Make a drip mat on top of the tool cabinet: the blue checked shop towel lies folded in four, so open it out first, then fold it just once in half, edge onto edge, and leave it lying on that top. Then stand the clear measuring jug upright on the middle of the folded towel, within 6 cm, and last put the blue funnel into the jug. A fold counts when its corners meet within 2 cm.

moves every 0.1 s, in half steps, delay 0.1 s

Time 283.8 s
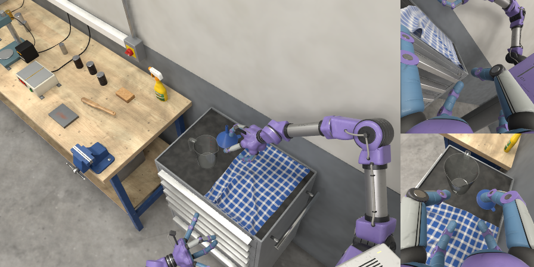C554 R517868497443576531575533557095t500437679i554500679m500552679r448500679 L487898393591494541491400505033t500526679i645500659m500474679r354500658

R473504545506512527500t500512500i488500500m500493500r506500500
R477508547504514526500t500512500i494500500m500494500r506500500
R481512546504514526500t500512500i496500500m500496500r504500500
R490516552506516525500t500501500i496500499m500496499r504500499
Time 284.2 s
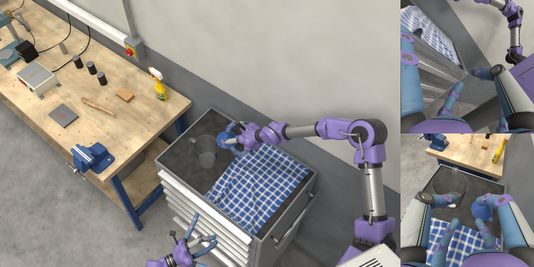C554 R511869506434564539573545551070t500452679i542500679m500542679r457500679 L487898393591494541491400505033t500526679i645500659m500474679r354500658

R496518553507518523500t500504498i490500497m500490497r510500497
R504520554507518523500t500502499i497500499m500498499r502500499
R510524555507518523500t500508499i493500498m500493498r507500498
R517526554508518521500t500510498i490500496m500489496r510500496
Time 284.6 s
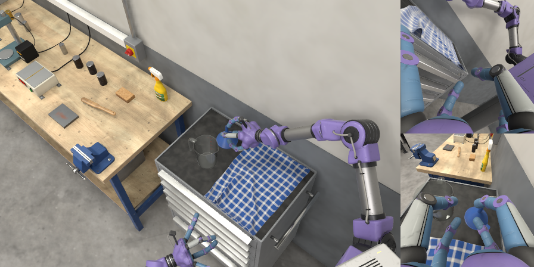C554 R511872517429550550571555544059t500457678i535500678m500536677r464500677 L487898393591494541491400505033t500526679i645500659m500474679r354500658

R519524550509518519500t500502501i505500501m500504501r496500501
R520520542509516515500
R518516532508514512500
R511510518r496500502
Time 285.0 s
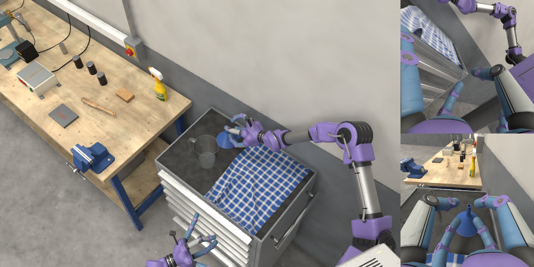C554 R515876528430539560568562539056t500461678i538500678m500537678r463500678 L487898393591494541491400505033t500526679i645500659m500474679r354500658

Rm500502501
hold
hold
R493512506502498501500t500505500i496500501m500495500r505500500
R483526512501496503500
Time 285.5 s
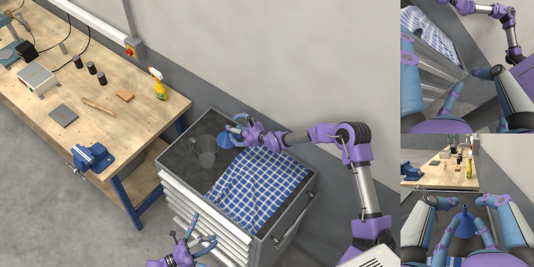C554 R516877529431536562568563538060t500461679i540500678m500540679r460500679 L487898393591494541491400505033t500526679i645500659m500474679r354500658

R477536516499494502500i495500500
R477534516499494502500t500503499i495500498m500495498r505500498
R483530514501496503500t500501500i498500500m500499500r501500500
R486526511501496503500t500504499i494500498m500494498r506500498
